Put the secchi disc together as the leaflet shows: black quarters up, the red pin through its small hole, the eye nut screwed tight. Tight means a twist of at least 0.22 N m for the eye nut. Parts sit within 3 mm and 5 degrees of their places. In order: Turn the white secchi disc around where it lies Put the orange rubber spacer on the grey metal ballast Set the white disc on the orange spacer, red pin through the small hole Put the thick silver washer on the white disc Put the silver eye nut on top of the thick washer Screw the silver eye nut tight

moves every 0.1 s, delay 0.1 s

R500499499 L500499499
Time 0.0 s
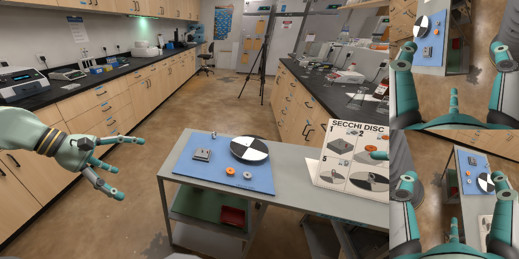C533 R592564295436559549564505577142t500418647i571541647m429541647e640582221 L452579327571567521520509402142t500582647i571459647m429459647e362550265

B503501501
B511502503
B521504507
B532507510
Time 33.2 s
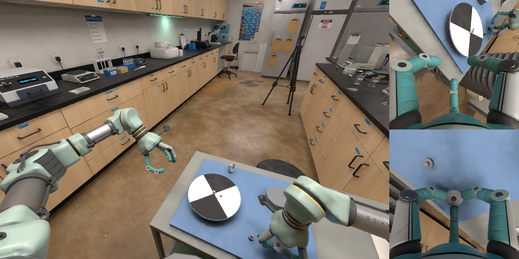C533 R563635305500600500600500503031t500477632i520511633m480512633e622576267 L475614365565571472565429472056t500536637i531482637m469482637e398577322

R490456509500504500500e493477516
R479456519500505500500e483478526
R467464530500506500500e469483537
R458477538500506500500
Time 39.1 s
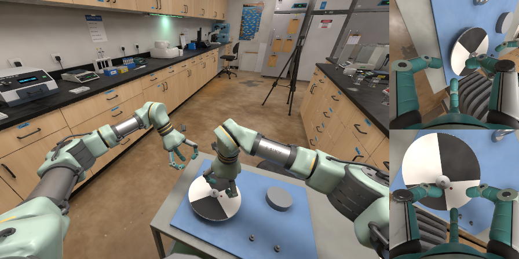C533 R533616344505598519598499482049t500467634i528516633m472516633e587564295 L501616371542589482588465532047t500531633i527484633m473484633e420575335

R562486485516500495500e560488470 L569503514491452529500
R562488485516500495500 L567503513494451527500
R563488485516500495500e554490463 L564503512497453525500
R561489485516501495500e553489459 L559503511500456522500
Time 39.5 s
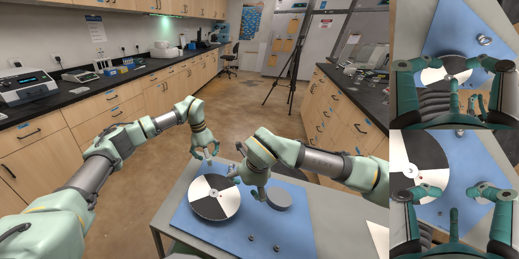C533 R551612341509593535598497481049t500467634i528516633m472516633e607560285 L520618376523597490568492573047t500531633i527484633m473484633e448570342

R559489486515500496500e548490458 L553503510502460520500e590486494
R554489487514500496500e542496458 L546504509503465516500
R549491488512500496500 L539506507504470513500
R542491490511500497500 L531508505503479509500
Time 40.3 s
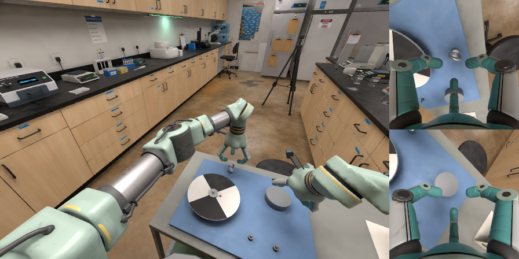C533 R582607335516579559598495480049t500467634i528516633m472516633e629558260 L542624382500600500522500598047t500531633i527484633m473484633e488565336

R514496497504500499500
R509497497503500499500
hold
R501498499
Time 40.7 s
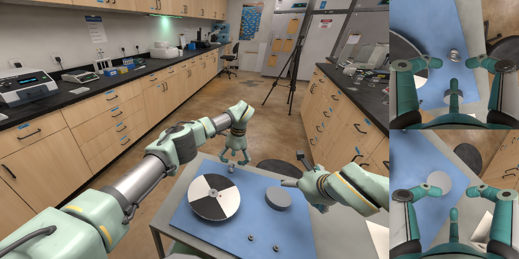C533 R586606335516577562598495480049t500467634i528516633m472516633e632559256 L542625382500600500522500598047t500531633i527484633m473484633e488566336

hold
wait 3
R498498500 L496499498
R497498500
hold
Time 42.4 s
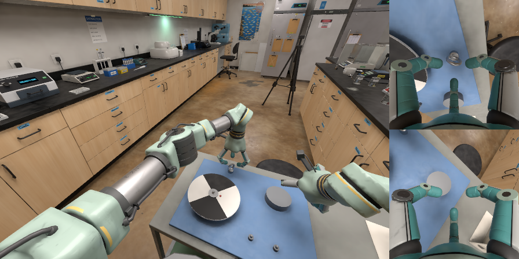C533 R586606335517577562598495480049t500467634i528516633m472516633e632559256 L542630383500600500522500598047t500531633i527484633m473484633e489569335

L498527498
L498523498
L498518498
L498513498
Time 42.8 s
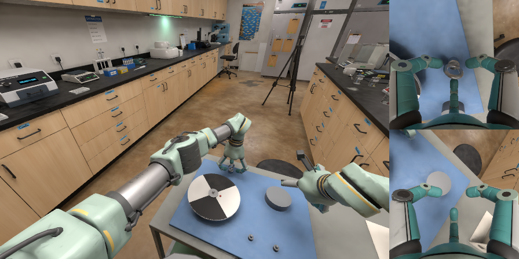C533 R586606335517577562598495480049t500467634i528516633m472516633e632559256 L542639383500600500522500598047t500531633i527484633m473484633e492573333

L498508498
L498503497
hold
hold
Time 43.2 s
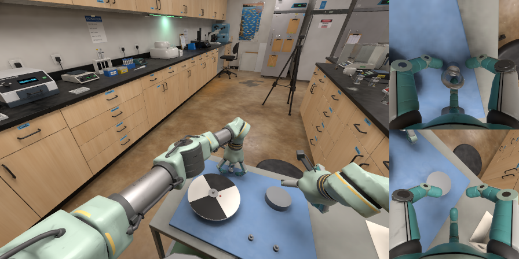C533 R586606335516577562598495480049t500467634i528516633m472516633e632559256 L542643383500600500522500598047t500531633i527484633m473484633e493575332

hold
hold
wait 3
Lt500495500i496503500m504503500
Lt500489500i491506500m510506500
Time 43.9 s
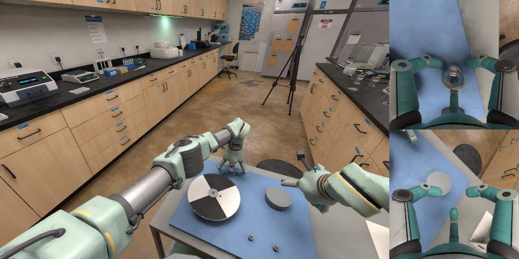C533 R586606335517577562598495480049t500467634i528516633m472516633e632559256 L542643383500600500522500598046t500531633i527484633m473484633e493575332

Li490506500m511506500
Lt500488499i489506499m511506499
Lt500499499i498501498m502501498
Lt500498498i495503496m504503496
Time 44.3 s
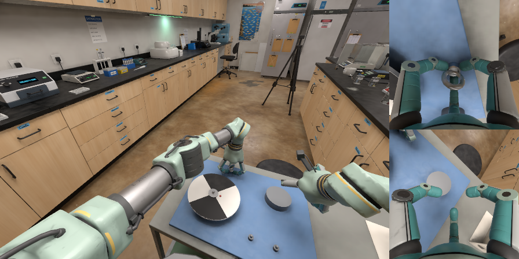C533 R586606335517577562598495480049t500467634i528516633m472516633e632559256 L542643383500600500522500598023t500519632i517490633m483490632e493575332

Lt500496497i493505494m507504494
Lt500495497i492505495
L497495497t500494497i492504496m508504496
L497488497
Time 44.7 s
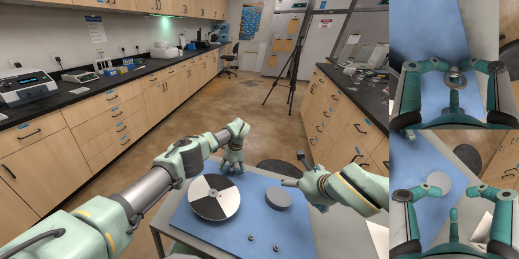C533 R586606335517577562598495480049t500467634i528516633m472516633e632559256 L542643383500600500522500598020t500519631i516491631m485492631e493575332

L497479497500497500500t500494497
L498469498500489500500i492505495
L497460497500477500500i491505495m509504495
L495451494500463500500t500494497m509505495
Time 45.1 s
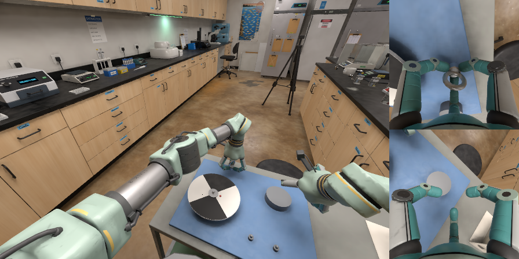C533 R586606335516577562598495480049t500467634i528516633m472516633e632559256 L542635383500600500511500599020t500518631i516491631m485491631e490571334

L491448488500454500500e476476513
L484458478500453500500i491505494e464484516
L477472468499455500500e456494516
L472486460499455500500e451509512
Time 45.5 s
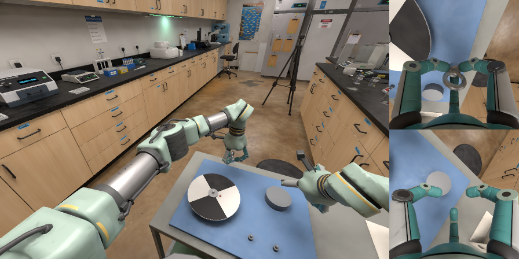C533 R586606335516577562598495480049t500467634i528516633m472516633e632559256 L537619375500600501455499589020t500518631i516491632m485492631e478565340

L468494454499452500500
L466498452499450500500e453517506
L467501453499451500500e456512504
L470501456499456500500e463508502
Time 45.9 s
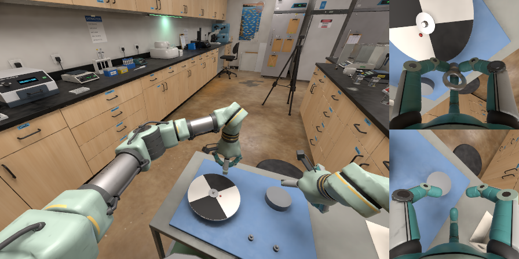C533 R586606335516577562598495480049t500467634i528516633m472516633e632559256 L528619362500600501418500557020t500518631i516491632m485492631e461570342

L473502461499461500500e470505501
L477501467499467500500
L481501473499473500500
L486500479499479500500e488505499
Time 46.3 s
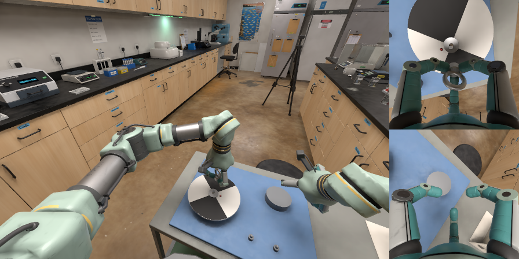C533 R586606335517577562598495480049t500467634i528516633m472516633e632559256 L520620350500600501402500519019t500518631i516491632m485492631e451572342

L490499485499485500500e492500500
L493499490500490500500e495496501
Le498499500
hold
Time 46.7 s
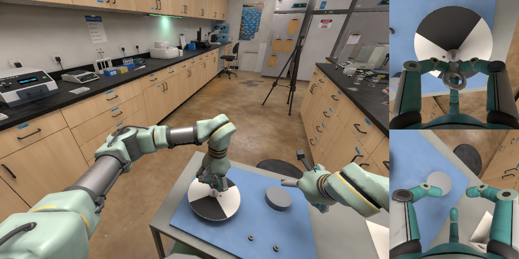C533 R586606335517577562598495480049t500467634i528516633m472516633e632559256 L518620346500600501400500504019t500518631i516491632m485492631e448572342

hold
L500499499499500500500
hold
L499498499
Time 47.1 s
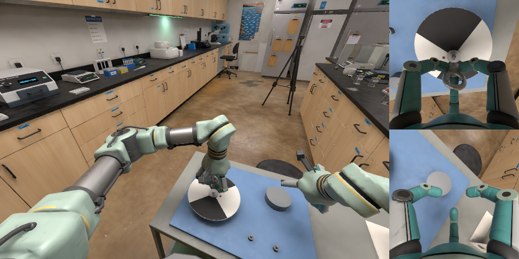C533 R586606335517577562598495480049t500467634i528516633m472516633e632559256 L518620346500600500400500504019t500518631i516491632m485492631e448573342

hold
hold
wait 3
L500506499501500501500
L501514499t500493496i489506492m511505493
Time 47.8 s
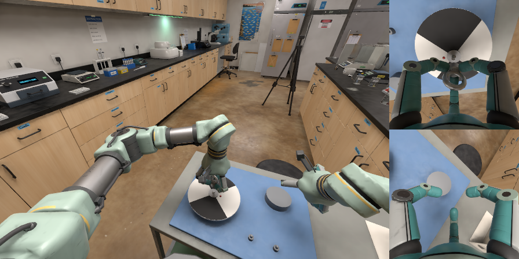C533 R586606335517577562598495480049t500467634i528516633m472516633e632559256 L518621346500600500400500504019t500518631i516491632m485492631e448573342

L501522499t500492496i488506492
L501523499
L500520499m512506492
L500514499t500493496i488507492
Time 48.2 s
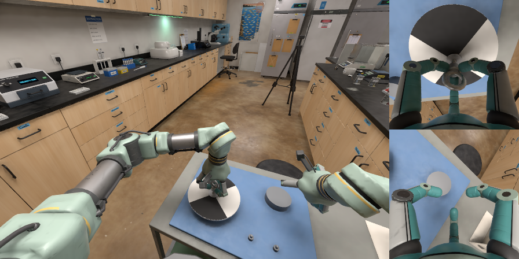C533 R586606335517577562598495480049t500467634i528516633m472516633e632559256 L518628346499600500400499504019t500517631i515491632m485491631e449577341

L499510499
L499506499
L499504499
hold
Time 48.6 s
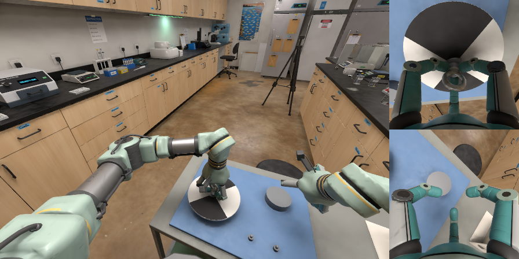C533 R586606335517577562598495480049t500467634i528516633m472516633e632559256 L518631346499600500400499504019t500517631i515491632m485491632e449579341

hold
L500499499500523500500
L500499499500546500500
L500499499500564500500
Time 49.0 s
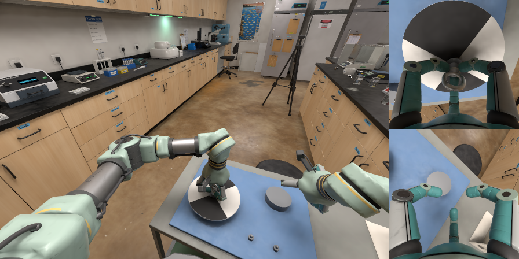C533 R586606335517577562598495480049t500467634i528516633m472516633e632559256 L518631346499600501406499534019t500518631i515491632m485492631e449578341

L500499498500570500500
L500499498500571500500
L499499498500571500500
L499499498499571500500
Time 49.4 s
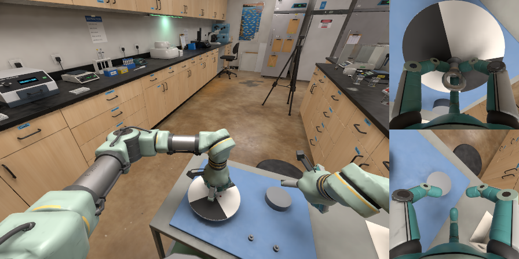C533 R586606335517577562598495480049t500467634i528516633m472516633e632559256 L518631346500600501451499587019t500518631i515491632m485492631e448571342

L499499498499572500500
L499499498499572500500
L499499498500572500500
L499499498500571500500
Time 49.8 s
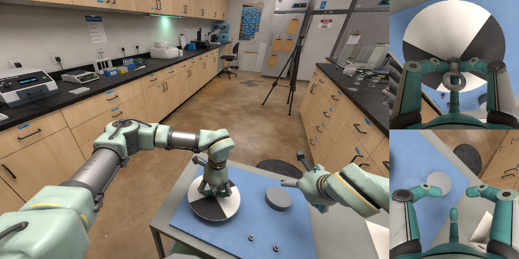C533 R586606335517577562598495480049t500467634i528516633m472516633e632559256 L518631346500600500532500595019t500518631i515491632m485492631e448564343

L499499498500571500500m513504492
L499499498500571500500
L498499498500571500500
L498499498500572500500
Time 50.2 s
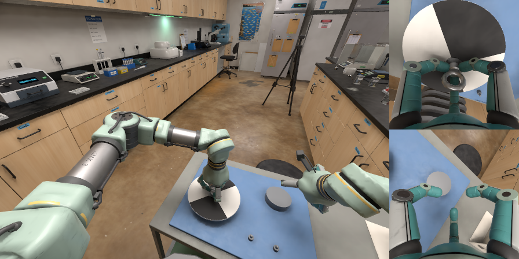C533 R586606335517577562598495480049t500467634i528516633m472516633e632559256 L518632346500600500591499541019t500518631i515491632m485492631e449558344

L498499498500572500500
L498499499500572500500
L498499499500571500500
L499499499500571500500
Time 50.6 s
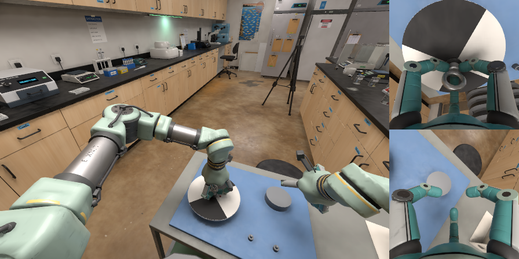C533 R586606335517577562598495480049t500467634i528516633m472516633e632559256 L518632346501600500587499451019t500518631i515491632m485492631e450553344

L499498499500571500500
L499498499500572500500t500493497i489508492m511503493
L499498499501572500500
L499498499501572500500
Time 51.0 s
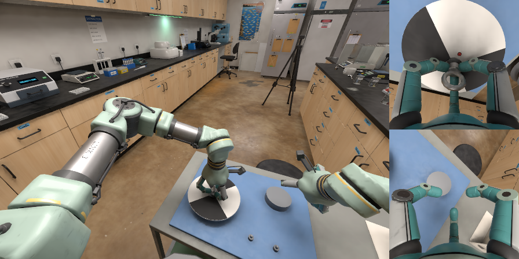C533 R586606335517577562598495480049t500467634i528516633m472516633e632559256 L518632346500600500522500402019t500518631i515490632m485492631e451548343

L499498499501571500500
L499498499500571500500t500494497i490508492
L499498499500568500500
L500498499500549500500t500495497
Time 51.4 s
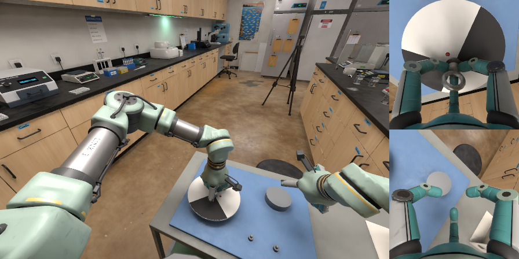C533 R586606335517577562598495480049t500467634i528516633m472516633e632559256 L518632346500600500445500416019t500517631i516490632m486491631e453544343

Lm510503493
hold
hold
hold
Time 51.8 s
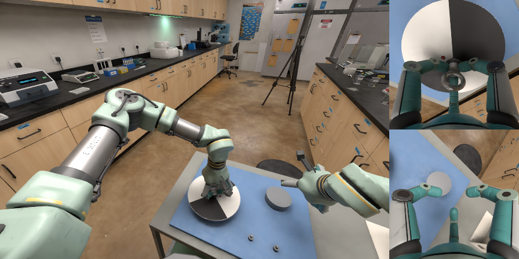C533 R586606335517577562598495480049t500467634i528516633m472516633e632559256 L518632346500600500434500425019t500517631i515490632m485491631e454543343

hold
Lt500497499i495504496m505502497
L499498499500495500500t500499500i499500500m501500500
L499498499500475500500t500502500i501499500m499499500
L499497499500453500500t500503500i502499500m498499500
L500497499501437500500e496512501
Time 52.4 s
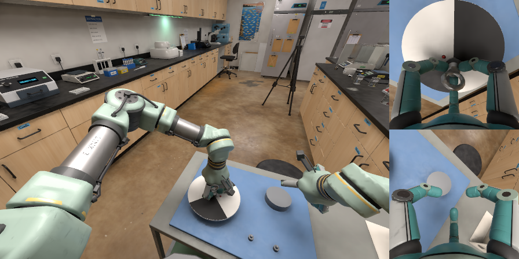C533 R586606335517577562598495480049t500467634i528516633m472516633e632559256 L518631346500600500462500408024t500520632i518489632m483490632e453544343

L499498499501431500500
L499499498500429500500
L499498499500429500500
L499498499500429500500
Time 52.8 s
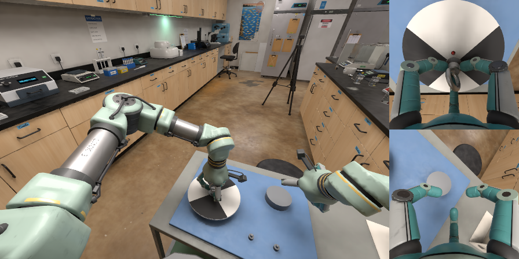C533 R586605335517577562598495480049t500467634i528516633m472516633e632558256 L518630346500600500541500409025t500521632i518489632m483490632e452547343

L499499499500429500500
L499499499500428500500
L499499499500428500500
L500499499500428500500
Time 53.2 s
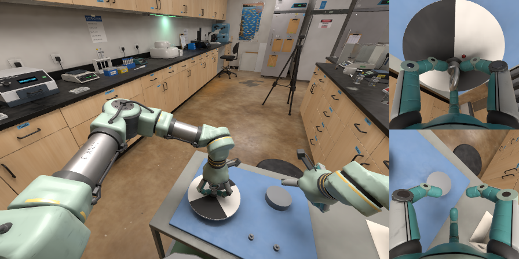C533 R586605335517577562598495480049t500467634i528516633m472516633e632558256 L518630346500600500591500459025t500521632i518489632m483490632e450551344

L499499499500429500500m499500500
L499499499500429500500
L499499499501429500500
L500499499500428501500
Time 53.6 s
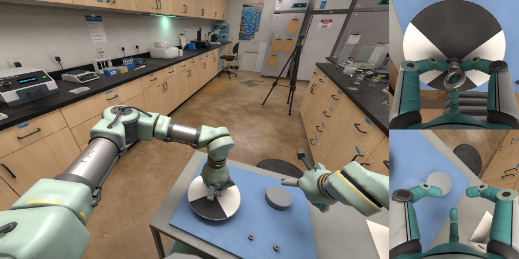C533 R586605335517577562598495480049t500467634i528516633m472516633e632558256 L518630346500600500592500539026t500521632i518489632m482490632e449556344

L500499499500428501500e500521499
L499499500500428500500
L499499499500429500500
L499499499500429500500
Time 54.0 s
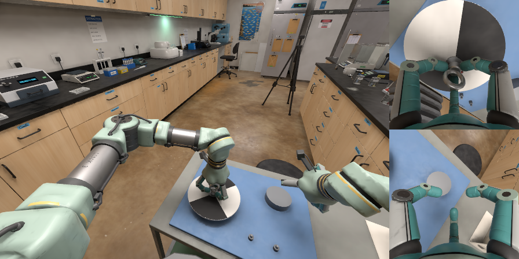C533 R586606335517577562598495480049t500467634i528516633m472516633e632559256 L518631346500600500533500595026t500521632i518489632m482490632e448564343

L499499499500429500500t500501500i501500500m500499500
L499498499500428500500
L500499499500429500500
L500499499500429500500
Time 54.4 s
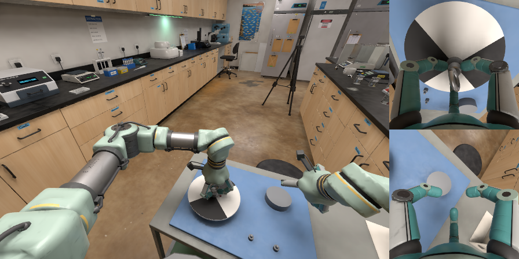C533 R586606335517577562598495480049t500467634i528516633m472516633e632559256 L518631346500600500452500588027t500522632i519489632m482489632e447570343

L500499500500429501500
L499499500500428501500
L499499499500432500500m499500500
L499499499501451500500
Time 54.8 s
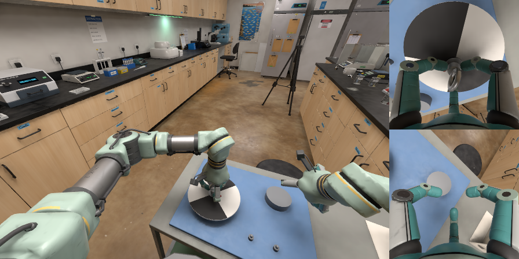C533 R586606335517577562598495480049t500467634i528516633m472516633e632559256 L518631346500600500403500525027t500522632i519489632m482489632e448576341

Lt500500501m499500501
L500498499500491500500
hold
hold
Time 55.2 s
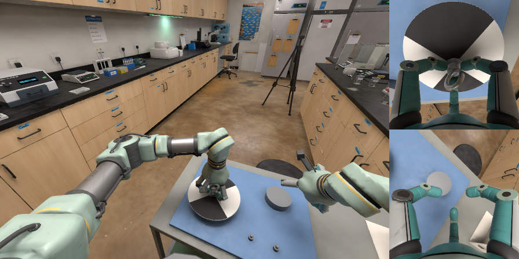C533 R586606335517577562598495480049t500467634i528516633m472516633e632559256 L518631346500600500400500502028t500522633i519489632m481489633e448578341

hold
L499499499
hold
L500500500
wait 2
L500499500
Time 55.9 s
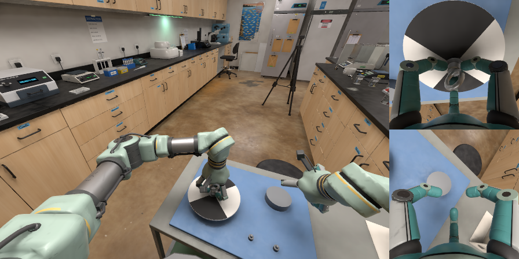C533 R586606335517577562598495480049t500467634i528516633m472516633e632559256 L518631347500600500400500502028t500522633i519489632m481489633e448578341

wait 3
L500498499500501500500t500495500i496502501m505503500
L500498499500504500500
L499499499500512500500t500495500i496502500
L499499499500523500500t500499498i497502498m502502498
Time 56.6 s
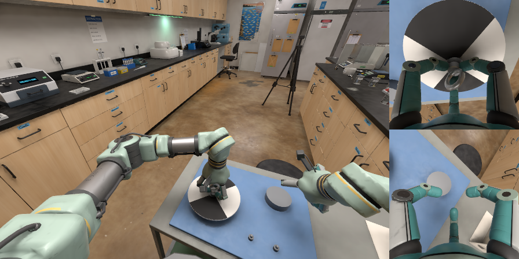C533 R586606335517577562598495480049t500467634i528516633m472516633e632559256 L518631347500600500400500510021t500519634i516490634m484491633e448578341

L499499499500540500500t500495495i492505493m507504494
L500499499500556500500t500494495i491506493m509504493
L500498499500566500500t500493496
L499497499500570500500i492507495m509503496
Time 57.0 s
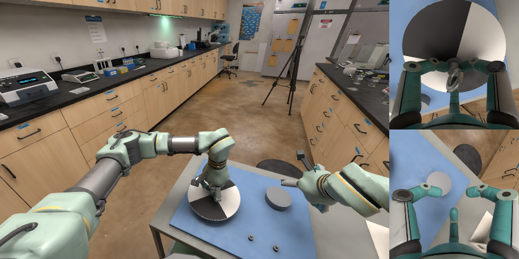C533 R586606335517577562598495480049t500467634i528516633m472516633e632559256 L518631346500600500419500559019t500518632i515490632m485493631e448573342

L499497500500571499500t500493496i491507494m509503495
L499497500500571499500t500493496m510504495
L499498500500571499500t500492496i490508493m511504494
L499498500501571500500t500492495i489509492m511505493
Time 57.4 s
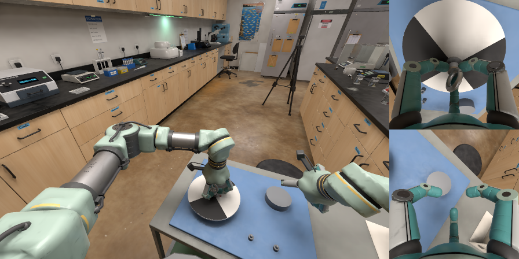C533 R586606335517577562598495480049t500467634i528516633m472516633e632559256 L518631346500600499488501599019t500517632i515490632m485492632e448566343

L499498500501572500500t500493496i490509493m511504494
L499498500500572500500m510504494
L499498500500572499500t500494496i491508493
L499498500500571499500i492508494m509504495
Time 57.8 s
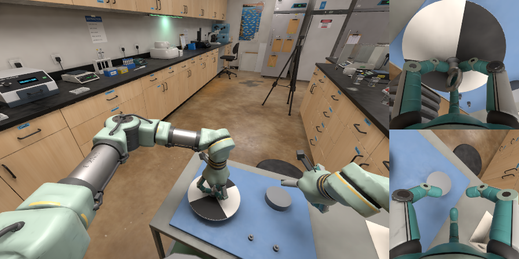C533 R586606335517577562598495480049t500467634i528516633m472516633e632559256 L518631346500600500565501576019t500517632i515490632m485492632e449560344

L499498500500571499500m509503495
L500498500500571500500
L500498500500572500500
L500498501500572499500
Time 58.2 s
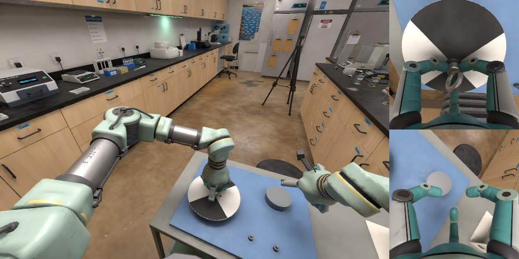C533 R586606335517577562598495480049t500467634i528516633m472516633e632559256 L518631346499600499600501503019t500517632i515490632m485491632e450555344

L500498501500572499500
L500498500500571499500
L500497500500571499500
L500497500500572500500
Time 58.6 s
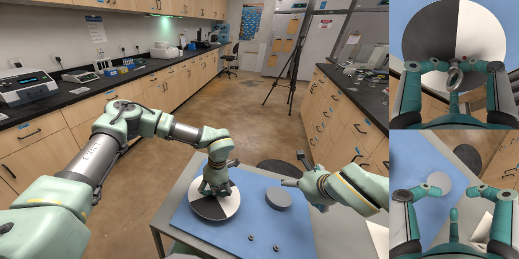C533 R586606335517577562598495480049t500467634i528516633m472516633e632559256 L518632347500600499562500422019t500518632i515491632m485492632e451550344

L500498500500572500500
L501498499500572500500
L501498499500572499500
L500497499500572499500
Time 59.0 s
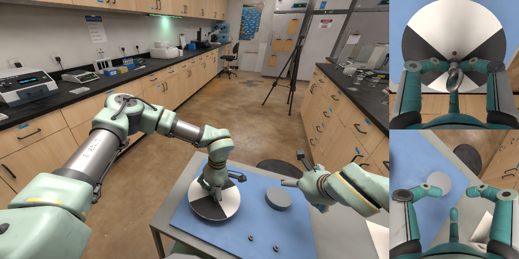C533 R586606335517577562598495480049t500467634i528516633m472516633e632559256 L518632347500600500484500401019t500518632i515491632m486491632e453546343

L500497499500572500500
L500497498500568500500
L500498498500548500500
L500497498500526500500t500494496i493507494m507504496
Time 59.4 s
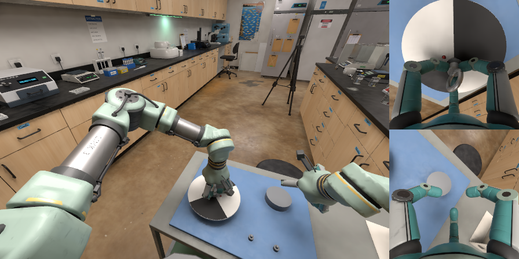C533 R586606335517577562598495480049t500467634i528516633m472516633e632559256 L518632347500600500424500435019t500518632i515491632m486491632e454543343

hold
hold
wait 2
L500498498500499500500t500497498i496504497m504502498
L500498499500494500500t500499500i499500500m501500500
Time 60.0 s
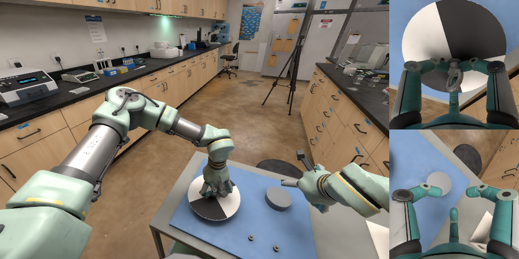C533 R586606335517577562598495480049t500467634i528516633m472516633e632559256 L518632347500600500422500438019t500518632i515491632m485491632e454542343

L500498499500475500500t500501500i501499500m499499500
L499498499500454500500t500503500i503499500m498499500
L499498499500438500500t500503499i503499499m498499499
L499499499500431500500m498500499
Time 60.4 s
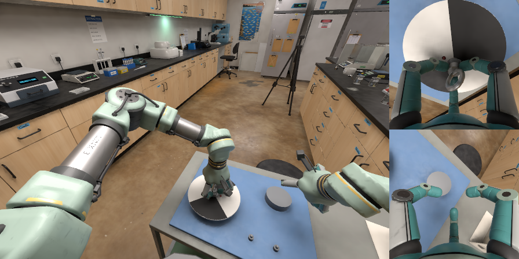C533 R586606335517577562598495480049t500467634i528516633m472516633e632559256 L518631347500600500454500411025t500521633i517490632m483490633e454544343

L499499499500429500500i501499500
L499499499500428500500e496516502
L499499499500428500500
L499498499500428500500
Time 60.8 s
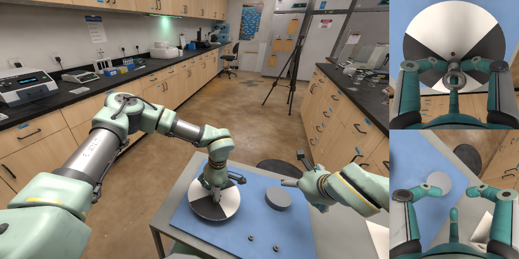C533 R586607335517577562598495480049t500467634i528516633m472516633e632559256 L518632347500600500524500403027t500522632i518489632m482489632e452549344

L499499499500429500500
L499499499500429500500
L499499499500429500500
L499499499500428500500m499500500
